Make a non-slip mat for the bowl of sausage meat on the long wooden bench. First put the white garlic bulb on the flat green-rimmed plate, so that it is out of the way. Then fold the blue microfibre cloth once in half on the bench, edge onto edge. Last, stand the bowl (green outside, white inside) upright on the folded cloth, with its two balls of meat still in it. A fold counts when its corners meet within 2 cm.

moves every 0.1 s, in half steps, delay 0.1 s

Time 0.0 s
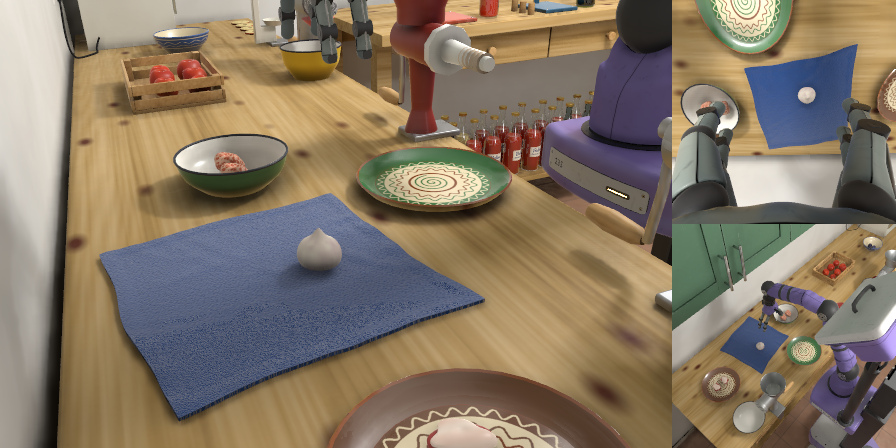C527 R492529425500600500534500406126t518426647i518574647m482574647r482426647e567453460

hold
R499512494t500506500i500494500m500494500r500506500
R497530483t500512500i500489500m500489500r500511500
R495552471t500511500i500489500m500489500r500511500
R493570463t500509499i500489499m500489499r500511499
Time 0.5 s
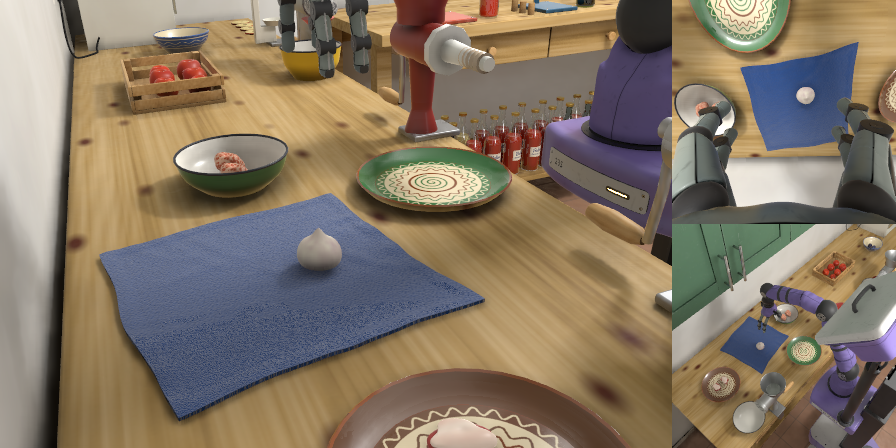C527 R491535422500600500534500406111t518437647i518564647m482564647r482436647e564455458

R491582457t500506500i500489500m500489500r500511500
R492586454t500505500i500489500m500489500r500511500
R493582456t500506500i500488500m500488500r500512500
R494578457t500507500i500489500m500489500r500511500
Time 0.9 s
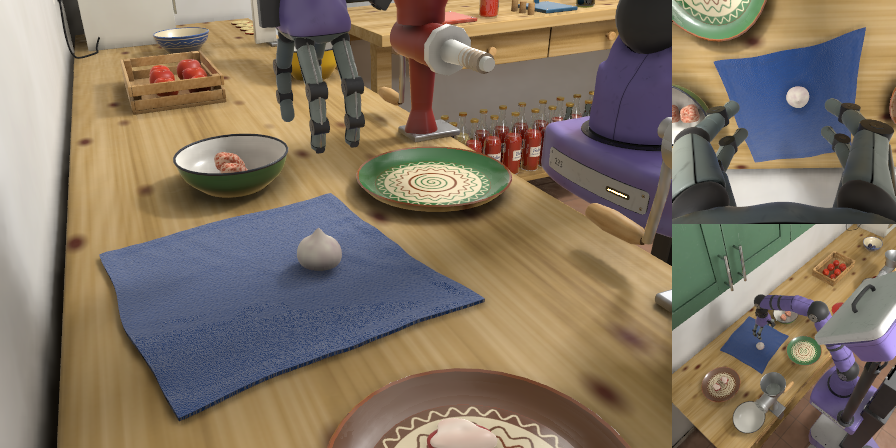C527 R490554412500600500534500406091t518444647i518551647m482551647r482449647e556461451

R494564465t500508500i500496500m500496500r500504500
R495546475t500508500i500496500m500496500r500504500
R498524488t500508500
R500508496t500505500i500485499m500485499r500515499
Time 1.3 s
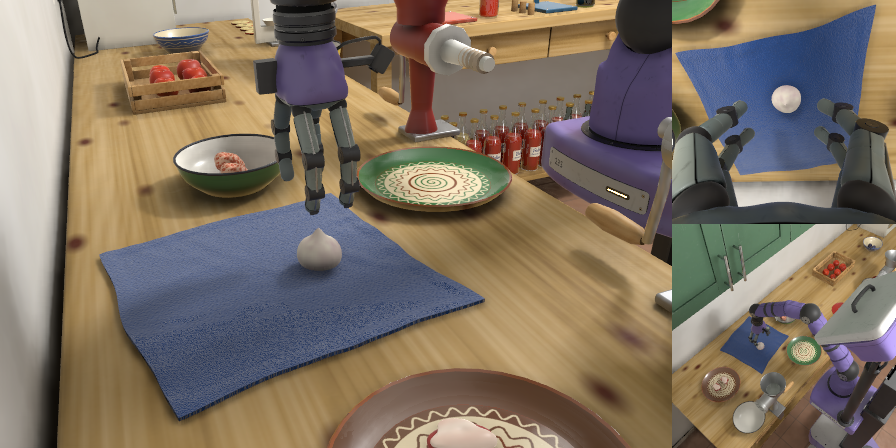C527 R488564406500600500534500406074t518454647i518544647m482544647r482456647e552466447

Rt500499500i500499500m500499500r500501500
Rt500501500i500499500m500499500r500501500
Rt500500499i500501500m500501500r500499500
R500512500t500505500i500496500m500496500r500504500
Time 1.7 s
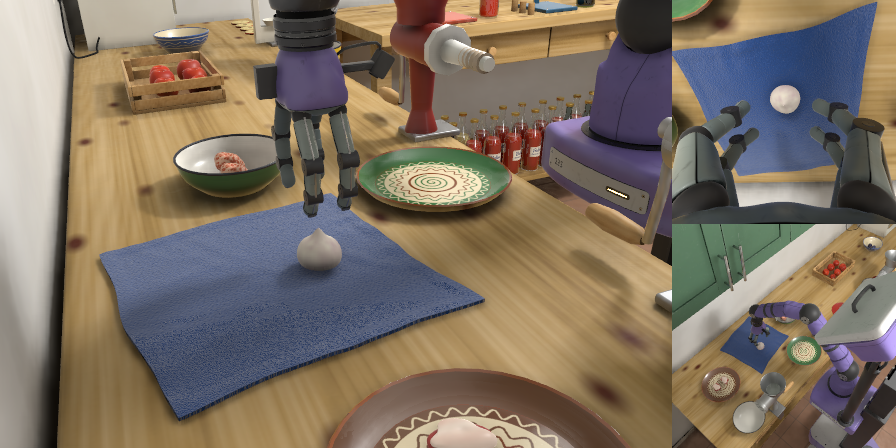C527 R488565406500600500534500406068t518456647i518540647m482540647r482460647e552466447

R502534499t500505500
R502552499t500505500
R503560501t500505500
R504558500i500495499m500495499r500505499
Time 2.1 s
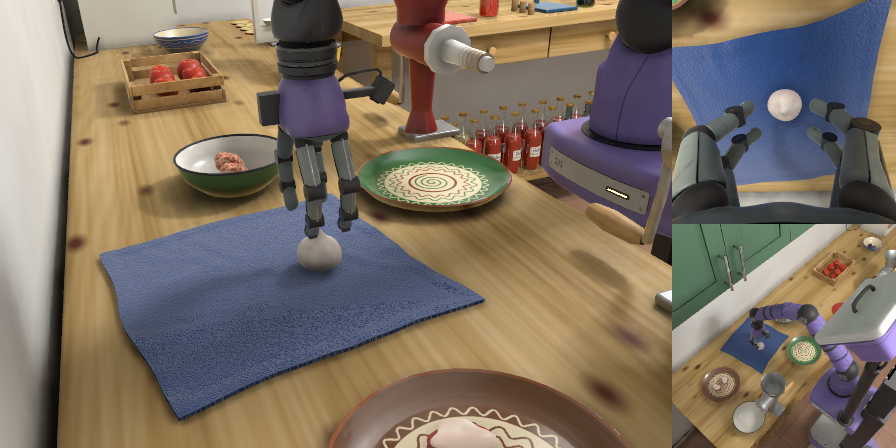C527 R489575406500600500534500406059t518461646i518536647m482536647r482464647e549470445

R502548499t500506499i500490498m500490498r500510498
R503530501t500501500i500498500m500498500r500502500
R501512502i500504501m500504501r500496501
hold
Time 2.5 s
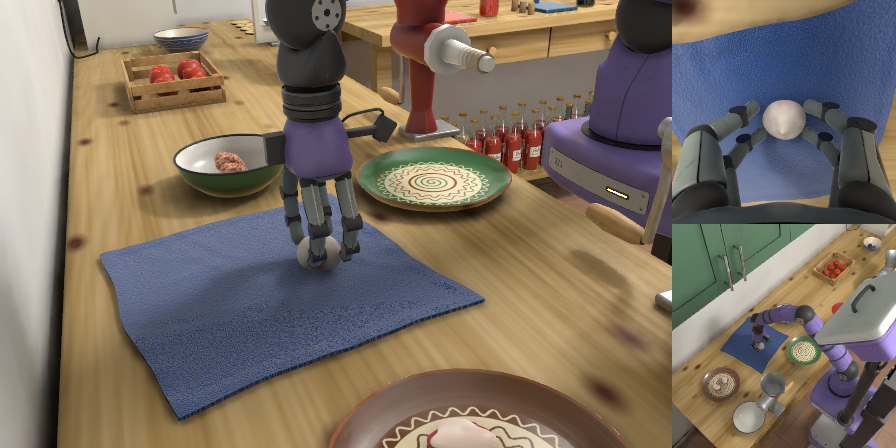C527 R489582406500600500534500406051t518465646i518532646m482532646r482468646e546472444

Rt500500501i500500501m500500501r500500501
Rt500506500i500492500m500492500r500508500
Rt500512500i500488500m500488500r500512500
Rt500512500i500487500m500487500r500513500
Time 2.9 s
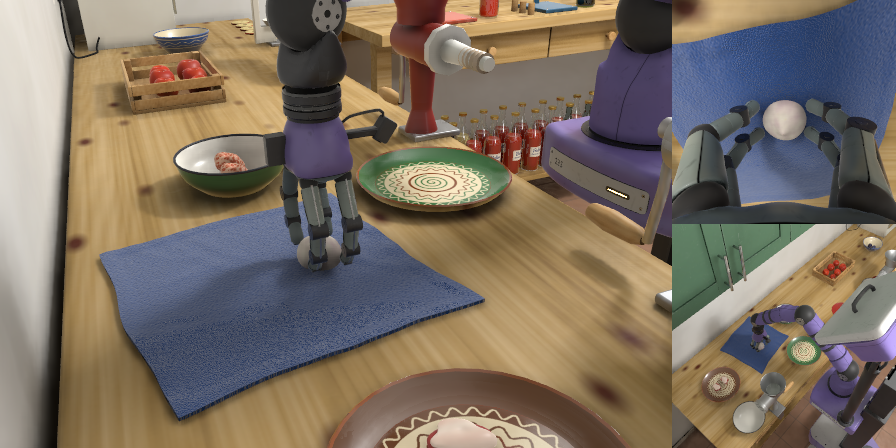C527 R489582406500600500534500406043t518469647i518529647m482529647r482471647e546472444

Rt500512500i500493500m500493500r500507500
Rt500505500i500494500m500500499r500500499
Ri500498500m500496499r500504499
Rt500503498i500493497m500490497r500510497
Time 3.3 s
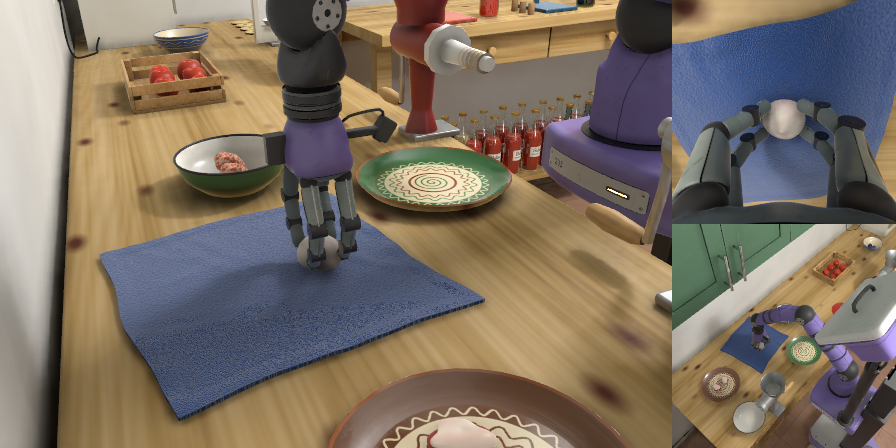C527 R489582406500600500534500406027t518478647i518522647m482527647r482473647e546472444

Rt500506498i500490497m500486497r500513497
hold
Rt500504499i500493498m500488497r500513497
hold
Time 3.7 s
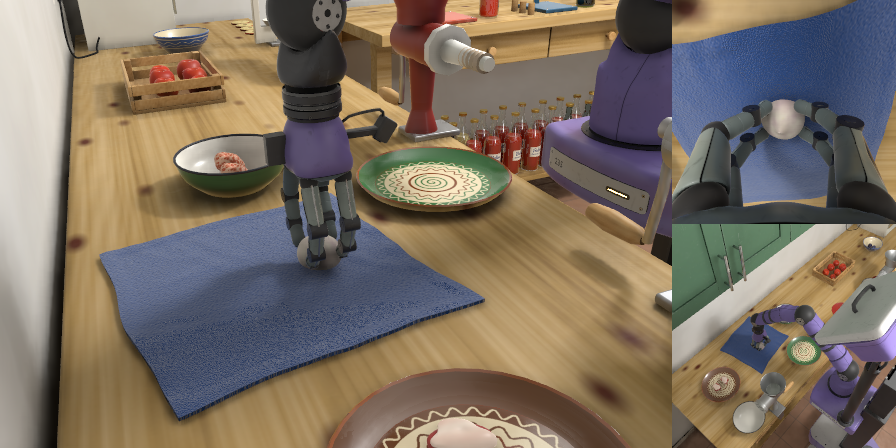C527 R489582406500600500534500406023t519480646i518519646m482525647r482474647e546472444

hold
R507478508r500513496
R513454518
R525438536500502500500t500503499i500493498r500511497
R540436553500506500500m500491497r500512497
